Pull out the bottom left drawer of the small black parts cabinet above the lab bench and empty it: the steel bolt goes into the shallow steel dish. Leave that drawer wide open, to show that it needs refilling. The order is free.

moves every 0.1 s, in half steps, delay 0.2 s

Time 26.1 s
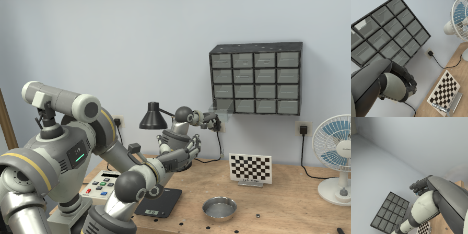C523 R490610473509484598599510492081t513490603i518589604m503589605r489590602l476588586e413674410 L524676612532591527433541438000t514462602i519455604m505455603r492464547l482465543e453705564

L497564482500514496500t499503502i500501501m500501502e421520547
L499522495t499502502e474506517
L501502498t500499501i500504500m500504500l500500502
Lt500500501i500502500m500499500
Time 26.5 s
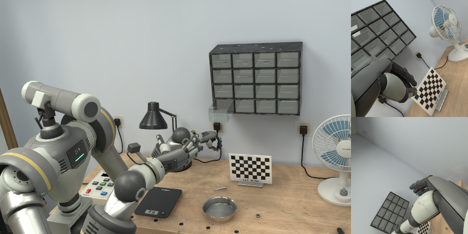C523 R490610473509484598599510492081t513490603i518589604m503589605r489590602l476588586e413674410 L523692607538589524428545448000t513466604i520454605m505454605r492466555l482467549e430714577

L501504503500496500500t500506500i500494500m500493500e500498504
L500510507497492501500t500509500i500489500m500490500e499498509
L502522513494486503500t500512499i500487500m500489500e500498512
L503532518490480506500t500509500m500492500e505498503
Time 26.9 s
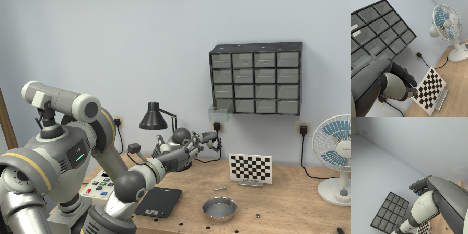C523 R490610473509484598599510492081t513490603i518589604m503589605r489590602l476588586e413674410 L524693608538589525429545446003t513469605i520453605m506452605r492466556l482467550e430715578

L504538525488474505500e510496499
L504544528487470506500e513496505
L506548529487468506500e518494501
L506548529487466506500e523494488
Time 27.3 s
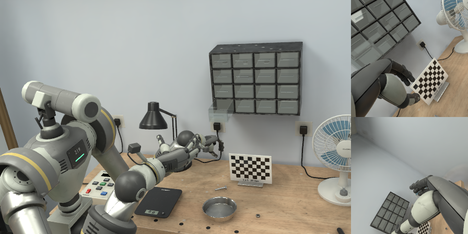C523 R490610473509484598599510492081t513490603i518589604m503589605r489590602l476588586e413674410 L524700612531592523437538432024t513479604i520442605m506442605r492466556l482467550e430714579

L504548528484466507500
L504550528484468507500e526492492
L505548531487468506500e525490501
L504548533487466506500e530488497
